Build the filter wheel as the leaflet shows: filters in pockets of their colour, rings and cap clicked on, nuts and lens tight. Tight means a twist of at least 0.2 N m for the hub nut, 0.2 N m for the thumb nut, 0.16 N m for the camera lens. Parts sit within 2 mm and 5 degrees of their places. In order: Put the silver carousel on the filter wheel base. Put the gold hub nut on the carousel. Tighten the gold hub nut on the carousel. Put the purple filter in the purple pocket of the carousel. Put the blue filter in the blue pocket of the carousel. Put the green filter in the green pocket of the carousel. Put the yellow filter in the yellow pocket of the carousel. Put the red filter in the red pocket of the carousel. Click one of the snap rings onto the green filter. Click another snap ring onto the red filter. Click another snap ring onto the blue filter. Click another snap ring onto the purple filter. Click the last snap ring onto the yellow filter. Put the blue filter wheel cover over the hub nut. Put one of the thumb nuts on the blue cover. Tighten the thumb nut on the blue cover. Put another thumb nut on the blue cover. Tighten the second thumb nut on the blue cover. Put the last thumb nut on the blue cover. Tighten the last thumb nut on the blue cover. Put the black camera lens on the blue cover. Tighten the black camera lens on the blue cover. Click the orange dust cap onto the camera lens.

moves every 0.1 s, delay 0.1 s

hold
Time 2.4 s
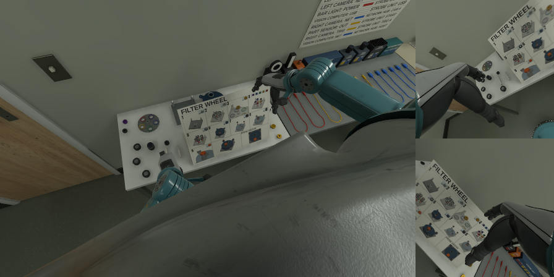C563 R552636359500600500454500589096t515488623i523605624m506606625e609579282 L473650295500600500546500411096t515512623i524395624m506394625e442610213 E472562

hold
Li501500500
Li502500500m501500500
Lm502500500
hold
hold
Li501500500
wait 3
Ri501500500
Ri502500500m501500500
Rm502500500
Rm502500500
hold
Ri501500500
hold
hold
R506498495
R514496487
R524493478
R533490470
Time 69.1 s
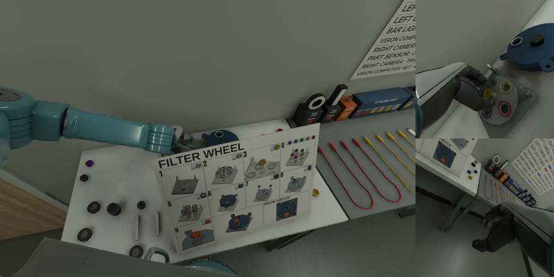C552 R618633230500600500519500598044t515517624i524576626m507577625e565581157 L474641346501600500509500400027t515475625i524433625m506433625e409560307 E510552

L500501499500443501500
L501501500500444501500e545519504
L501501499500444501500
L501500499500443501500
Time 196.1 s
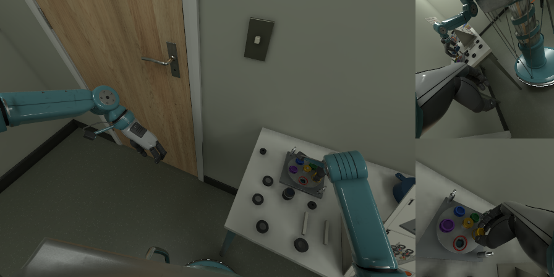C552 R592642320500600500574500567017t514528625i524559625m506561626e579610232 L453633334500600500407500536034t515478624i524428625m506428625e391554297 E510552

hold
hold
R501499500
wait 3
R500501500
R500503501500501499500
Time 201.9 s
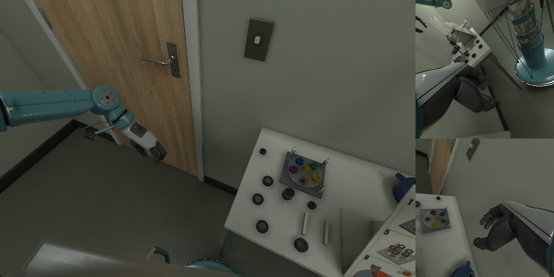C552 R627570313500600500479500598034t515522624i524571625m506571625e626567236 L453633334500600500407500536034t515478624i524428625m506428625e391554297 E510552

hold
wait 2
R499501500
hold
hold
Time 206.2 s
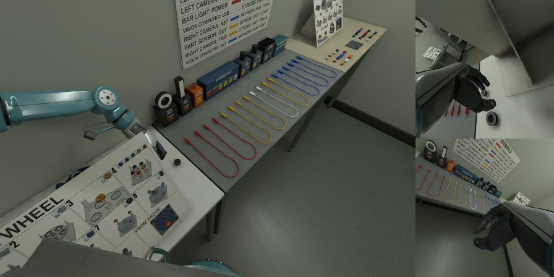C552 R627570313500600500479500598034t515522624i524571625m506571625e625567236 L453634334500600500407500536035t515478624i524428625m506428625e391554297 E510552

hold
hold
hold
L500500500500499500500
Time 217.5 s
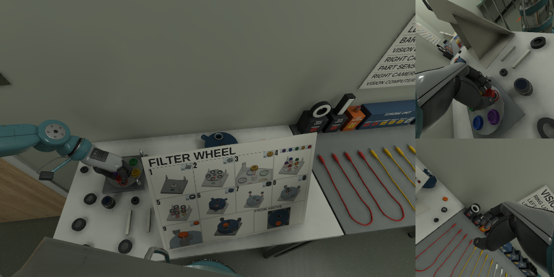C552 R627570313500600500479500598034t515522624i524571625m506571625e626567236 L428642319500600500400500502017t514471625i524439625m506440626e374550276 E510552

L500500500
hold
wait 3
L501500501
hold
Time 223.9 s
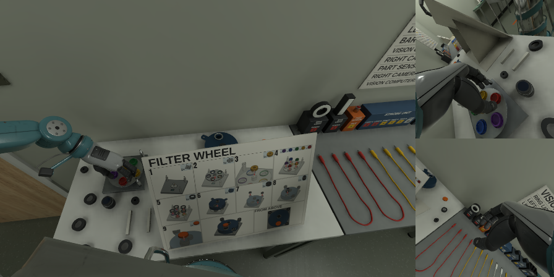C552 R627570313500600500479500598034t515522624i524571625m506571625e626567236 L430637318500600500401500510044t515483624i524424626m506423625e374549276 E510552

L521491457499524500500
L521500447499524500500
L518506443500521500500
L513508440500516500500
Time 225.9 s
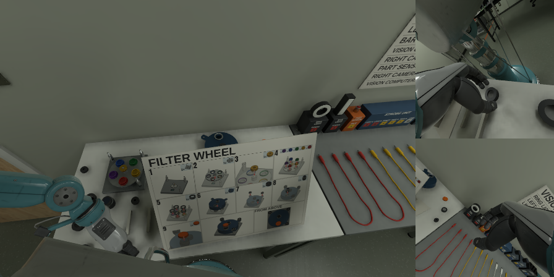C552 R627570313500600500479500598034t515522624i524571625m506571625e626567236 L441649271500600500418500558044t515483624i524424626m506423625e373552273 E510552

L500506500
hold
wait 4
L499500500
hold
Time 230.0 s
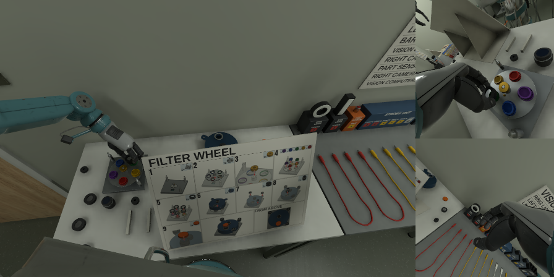C552 R627570313500600500479500598034t515522624i524571625m506571625e626567236 L433641337500600499405501531027t516476624i524434625m506434625e388556293 E510552

hold
hold
L500501500501500500500
L500503500
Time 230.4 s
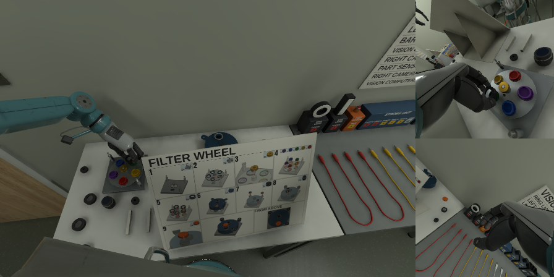C552 R627570313500600500479500598034t515522624i524571625m506571625e626567236 L432641337500600500405500531028t515476624i524433626m507434625e388556293 E510552

L501505500
L501505500
L500505500500500501500
L500505500
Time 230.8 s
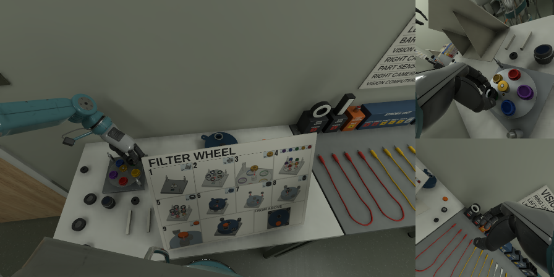C552 R627570313500600500479500598034t515522624i524571625m506571625e626567236 L433643337500600500405500531028t515476624i524433626m507434625e388557293 E510552

L500505500
L500505500e503500503
L500505500
L500504501
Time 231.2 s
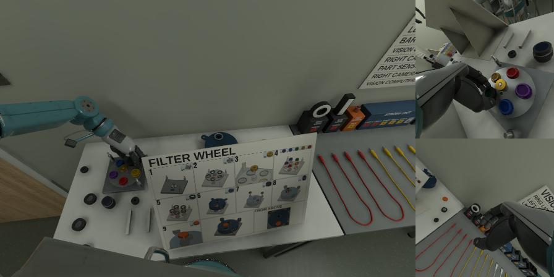C552 R627570313500600500479500598034t515522624i524571625m506571625e626567236 L433645337499600500405499531028t515476624i524433626m507434625e389558294 E510552

hold
Lm499508497
Lt502477493i498514496m499509496
Lt502474492i497515495m499511495
Lt503472491i497517495m500512495
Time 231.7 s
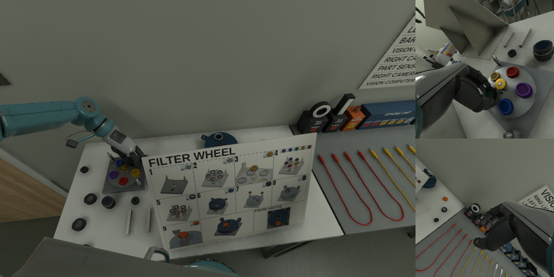C552 R627570313500600500479500598034t515522624i524571625m506571625e625567236 L433646338500600500405499531028t516476624i524433626m506434625e390558294 E510552

L500502500t504462485i497522492m500516493
L500504500t504460483i497523491m500517492
L499505500
L499507499
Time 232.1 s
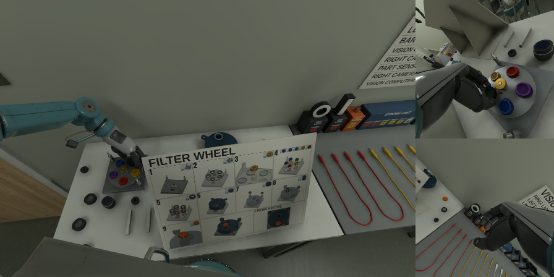C552 R627570313500600500479500598034t515522624i524571625m506571625e625568236 L433646338500600500405499530026t515475624i525434626m507434624e390558294 E510552

L499509499
L499510500
L499511500
hold
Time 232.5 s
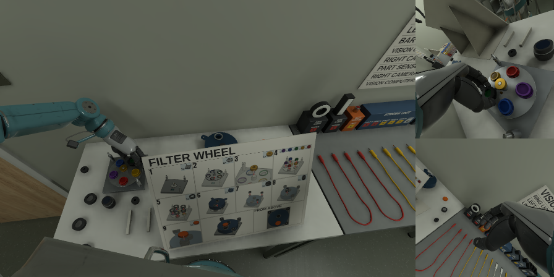C552 R627570313500600500479500598034t515522624i524571625m506571625e625568237 L433646338500600500405500530026t515476624i524434625m507435624e390559295 E510552

L499508499
L499502499
L499500499
L499500500
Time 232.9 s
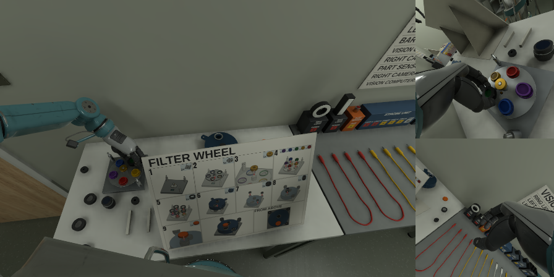C552 R627570313500600500479500598034t515522624i524571625m506571625e625568236 L433646338499600500405499530026t514476624i524434625m507434624e390559294 E510552

L499500500
hold
Lt505465487i497518494m498515494
Lt502482495i498510497m499508497
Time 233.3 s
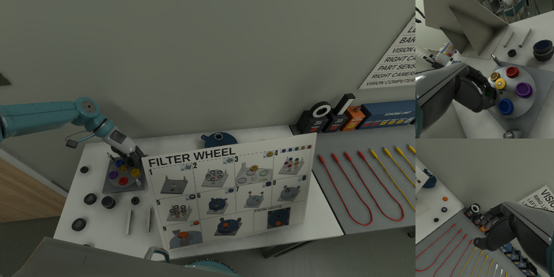C552 R627570313500600500479500598034t515522624i524571625m506571625e625567236 L433646338499600500405499531026t514476624i524434625m507434624e390558294 E510552

Lt500500499i500501500m501500500
Lt500501500i500499500m501499500
Lt500501500i500499500m501499500
Lt500501500i500498500m500499500
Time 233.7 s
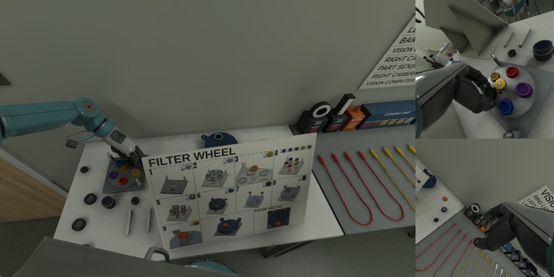C552 R627570313500600500479500598034t515522624i524571625m506571625e625567236 L433646338499600500405499531031t514478624i524432626m507432625e390558294 E510552

Lt500502500i500498500m500498500
Lt501505500i500494500m500493500
Lt501503500m499492500
Lt501501500i499497500m499495500
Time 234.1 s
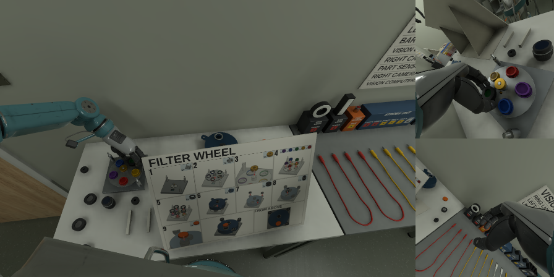C552 R627570313500600500479500598034t515522624i524571625m506571625e626567236 L433646338499600500405499531038t514481624i524428626m507428625e390558294 E510552

Lt501499500m499500500
L500498500t501498500
L500495500
L500492500
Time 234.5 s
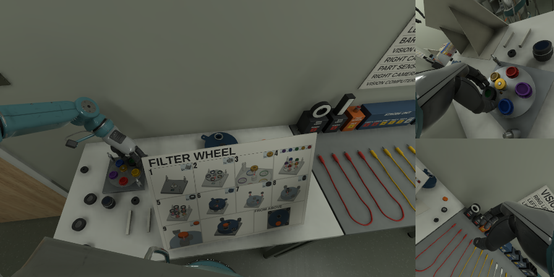C552 R627570313500600500479500598034t515522624i524571625m506571625e626567236 L433645337499600500405499531039t515480624i523427626m506426625e389558294 E510552

L500490500
L500491500
L500495500
hold
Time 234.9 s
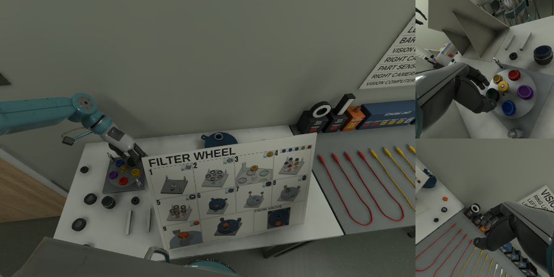C552 R627570313500600500479500598034t515522624i524571625m506571625e626567236 L433642337499600500405499531038t515480624i523427626m506426625e388556293 E510552

hold
Lt500498501i500503500m500502501
Lt500493501i500509500m500508501
Lt500489500i500512500m500511500
Lt500488500i500511500m500512500
Lt500489497i500505498m500505498
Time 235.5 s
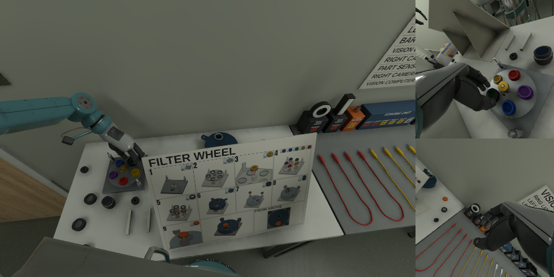C552 R627570313500600500479500598034t515522624i524571625m506571625e626567236 L432642337499600500405499531026t515474625i524434626m506433626e388556293 E510552

Lt500499500i500503500m500502500
Lt500499500i500501500m500501500
Lt501487496i499508498m500508498
Lt500500501i500501500m500502500
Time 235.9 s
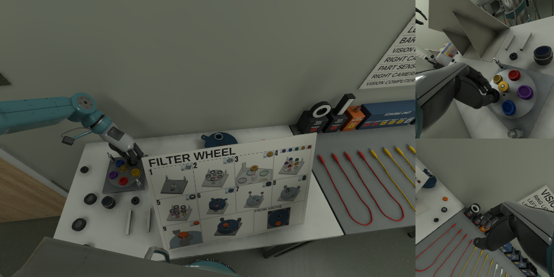C552 R627570313500600500479500598034t515522624i524571625m506571625e626567236 L432642337499600500405499531013t515467624i524440625m506438625e388556293 E510552

Lt500494498i500504499m500503499
Lt499506502i501496501m500497501
L500503500
L500506500
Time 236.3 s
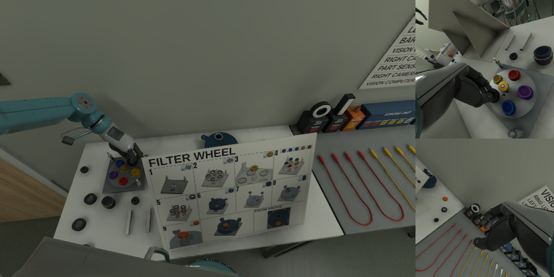C552 R627570313500600500479500598034t515522624i524571625m506571625e626567236 L432642337499600500405499531004t516462623i523444624m506442624e388556293 E510552

L500507500
L500507500
L499510500i500500501
L499511500i500499501m500500501
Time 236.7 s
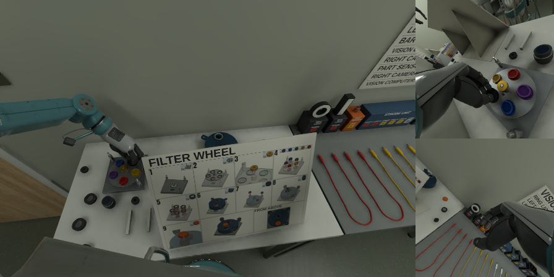C552 R627570313500600500479500598034t515522624i524571625m506571625e625568237 L433643338499600500405499530009t515465624i524441625m506441625e388557294 E510552

L499511500t499502501
L499510500
L499505500
L499501500
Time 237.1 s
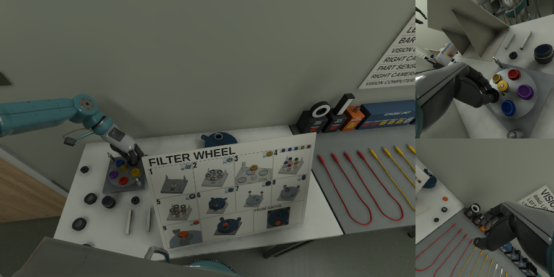C552 R627570313500600500479500598034t515522624i524571625m506571625e625568237 L433643338499600500405499530009t516465624i524442625m506441625e389558294 E510552

L499500500i500498501
hold
Lt499502500
hold
Lt500500499
Lt500499500
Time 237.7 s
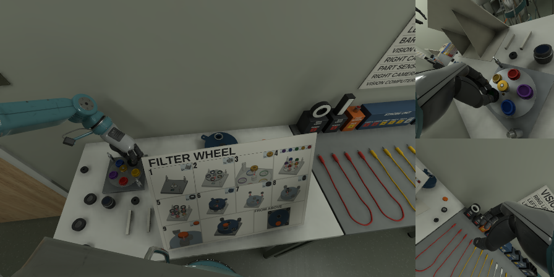C552 R627570313500600500479500598034t515522624i524571625m506571625e626567236 L433643338499600500405499531012t515467625i524440626m506441626e388557293 E510552

Le498509494
Li500500499e498515492
Le498516490
Le500516492
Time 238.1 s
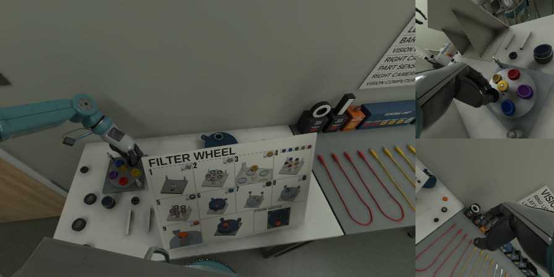C552 R627570313500600500479500598034t515522624i524571625m506571625e626567236 L432643337499600500405499531010t515466625i524441625m506441626e388560291 E510552

Le500515491
Lt501500500e502516494
Le503516493
Le504517493
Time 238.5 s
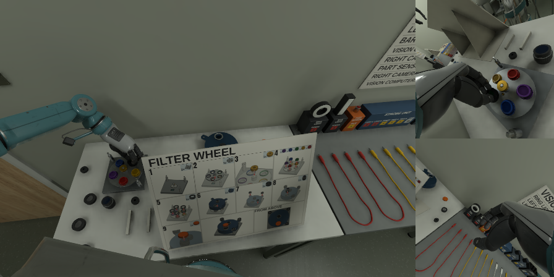C552 R627570313500600500479500598034t515522624i524571625m506571625e626567236 L432643337499600500405499531010t515466625i524441625m506441626e388567288 E510552

Le504517492
Le505518493
Le507518493
Le509519493
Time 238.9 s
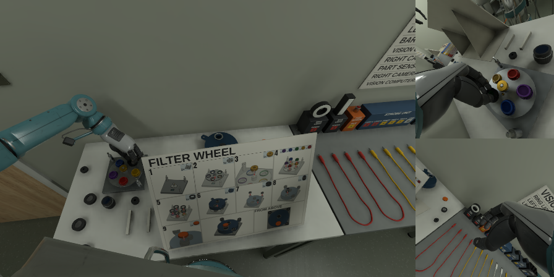C552 R627570313500600500479500598034t515522624i524571625m506571625e626567236 L432643337499600500405499530010t515466625i524440625m506441626e389574285 E510552

Le510519493
L501500500500501500500e512519494
Le514519494
L500501500500500500500e511515496
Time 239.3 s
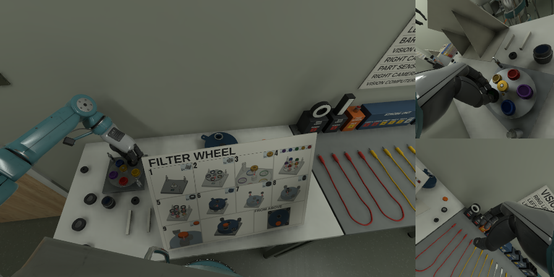C552 R627570313500600500479500598034t515522624i524571625m506571625e626567236 L433643338500600500405500531010t515466625i524440625m506441626e394582282 E510552

hold
hold
hold
L500492499t500505500i500496501m500495500
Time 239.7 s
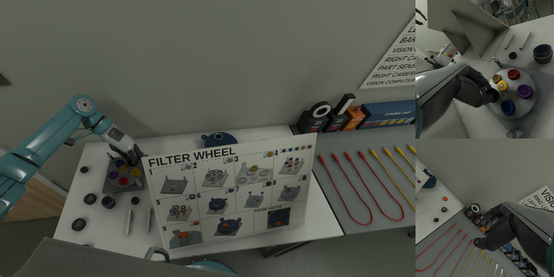C552 R627570313500600500479500598034t515522624i524571625m506571625e626567236 L432643337500600500405500531010t515466625i524440625m506441626e396586281 E510552

L499484495500499500500t500512499i500490500m500488499
L496480482500498500500t500516500i500485501m500485500
L494481467500497500500t500513500i500487500m500487500
L490487452
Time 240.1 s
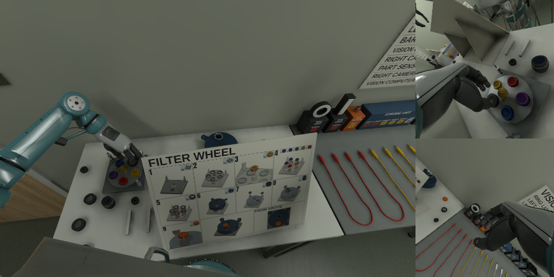C552 R627570313500600500479500598034t515522624i524571625m506571625e625567236 L431636332499600501404499529034t515477624i524429626m506429625e392584277 E510552

L487494442499502499500
L484499438499509499500
L483500438499515499500
L482502439499519500500e479472466
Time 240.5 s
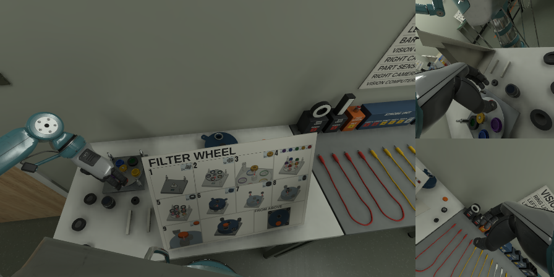C552 R627570313500600500479500598034t515522624i524571625m506571625e626567236 L425634308499600501407499536044t515482624i524424625m506424625e377577259 E510552

L482504441499521500500e484475469
L482507441499523499500e489480470
L482509443499524499500
L484511451499522500500
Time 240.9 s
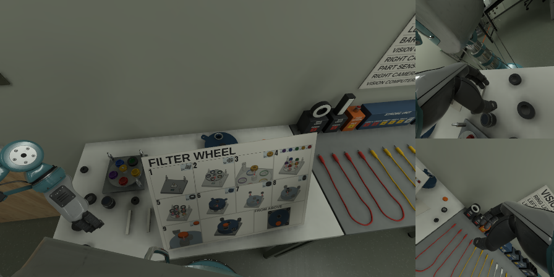C552 R627570313500600500479500598034t515522624i524571625m506571625e626567236 L418636282500600501422500563044t515482624i524424625m506424625e370566244 E510552

L486512461499518500500
L490513476500511500500
L495512488500505501500
L498508496499502501500
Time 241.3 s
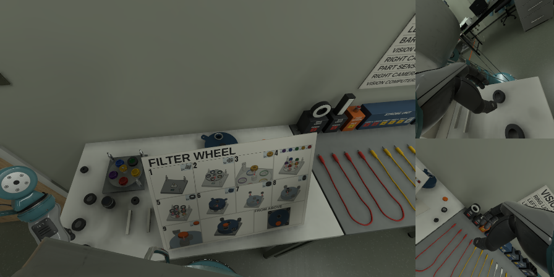C552 R627570313500600500479500598034t515522624i524571625m506571625e626567236 L413641269500600501438500578044t515482624i524424625m506424625e369563235 E510552

hold
L500500500500500500500
L500500500
L500501500
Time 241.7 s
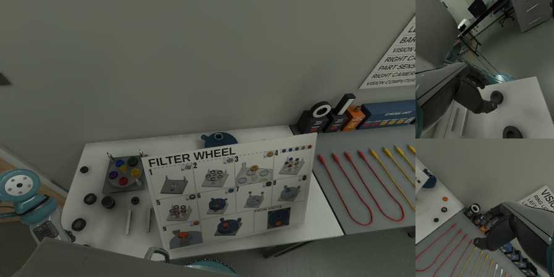C552 R627570313500600500479500598034t515522624i524571625m506571625e626567236 L412642268500600500439500579044t515482624i524424625m506424625e369563236 E510552

L500505500
L500509500
L501513500
L501515500
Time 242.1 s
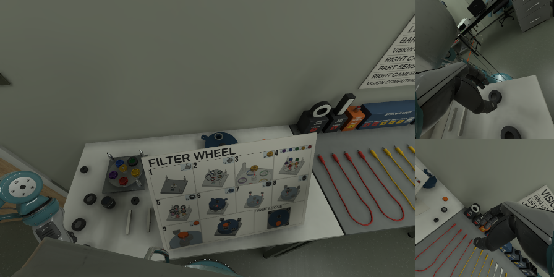C552 R627570313500600500479500598034t515522624i524571625m506571625e626567236 L412645268500600500439500579044t515482624i524424625m506424625e369564236 E510552

L500515500
L500512500
L500509500
L500505501
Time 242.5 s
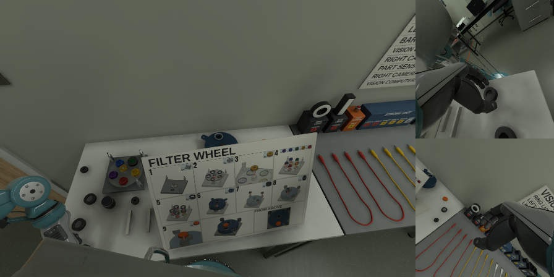C552 R627570313500600500479500598034t515522624i524571625m506571625e626567236 L413650268500600500439500579044t515482624i524424625m506424625e370567237 E510552

L500503500
hold
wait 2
Lt500494500i500505500m500505500
hold
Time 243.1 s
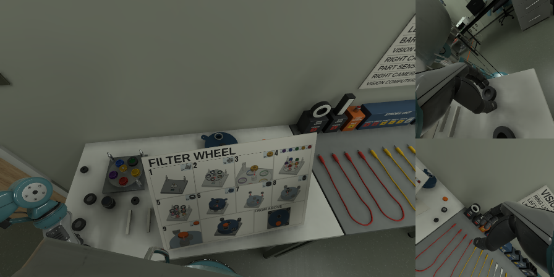C552 R627570313500600500479500598034t515522624i524571625m506571625e626567236 L413652268500600500439500579044t515482624i524424625m506424625e371568237 E510552

Lt500494500i500505500m500505500
Lt500495500i500505500m500505500
Lt500496500i500505500m500505500
Lt500501500i500501500m500505500
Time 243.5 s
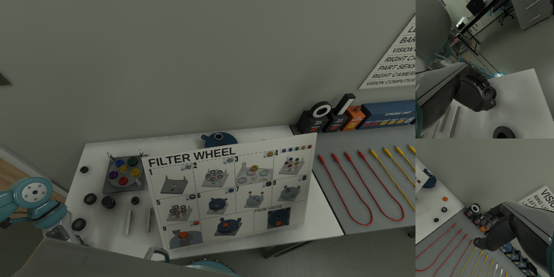C552 R627570313500600500479500598034t515522624i524571625m506571625e626567236 L413652268500600500439500579032t515476625i524429626m506429625e371568237 E510552

Lt500495499i500503499m500502499
Lt501484496i499507498m500506498
Lt502473492i499512497m500510496
Lt502479494i499510498m500508497
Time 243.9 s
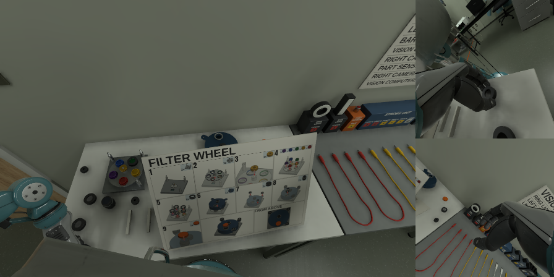C552 R627570313500600500479500598034t515522624i524571625m506571625e626567236 L413651268500600500439500579029t515476624i524431625m506432625e371568237 E510552

L500496500t502480494m499510496
L500489500i498511497
L501479501
L502468504500498500500
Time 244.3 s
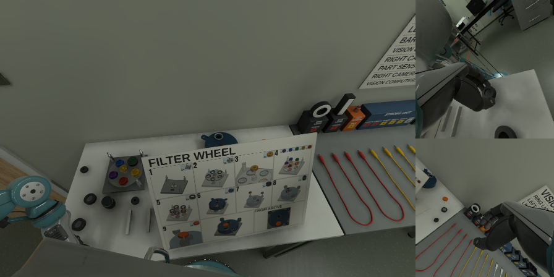C552 R627570313500600500479500598034t515522624i524571625m506571625e626567236 L413649268500600500439500579027t515474624i524431626m506432625e370567237 E510552

L504470516500492500500
L510483534500483500500t502477493i498512497m500510496
L514494547500477500500t502475492i498513496m500512496
L515498551500474500500t503473491i498514496
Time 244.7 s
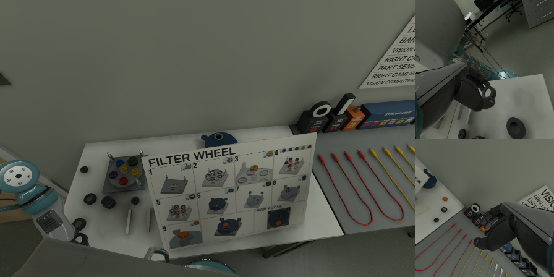C552 R627570313500600500479500598034t515522624i524571625m506571625e626567237 L415639275500600501429499571027t515474624i524432625m506432625e369563239 E510552

L515499550500474499500t503472490m500513495
L515499550500474499500i498514496
L515499551500474500500
L516500551501474500500
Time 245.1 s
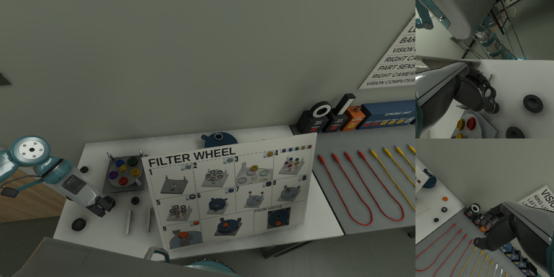C552 R627570313500600500479500598034t515522624i524571625m506571625e626567236 L421638297500600499408500540026t515474624i524432625m506432625e372571249 E510552

L514501546501477500500
L511502538501481500500
L508505525501487500500
L504509511501494500500
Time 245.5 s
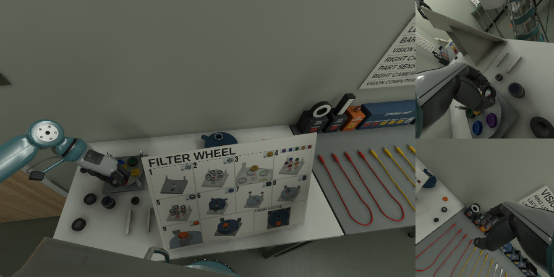C552 R627570313500600500479500598034t515522624i524571625m506571625e626567236 L427638316500600499400500507026t515474624i524432625m506432625e378579257 E510552

L501509502
L500505500
hold
hold
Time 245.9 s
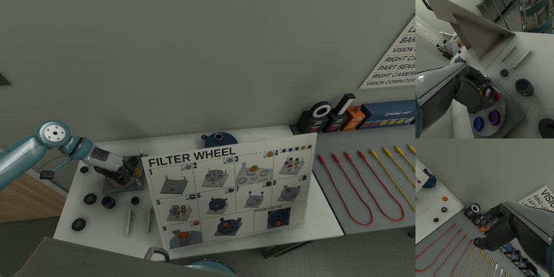C552 R627570313500600500479500598034t515522624i524571625m506571625e626567236 L428641319500600500400500502026t515474624i524432625m506432625e380581258 E510552

hold
L500501500
L499503500
L499505500
L499505500
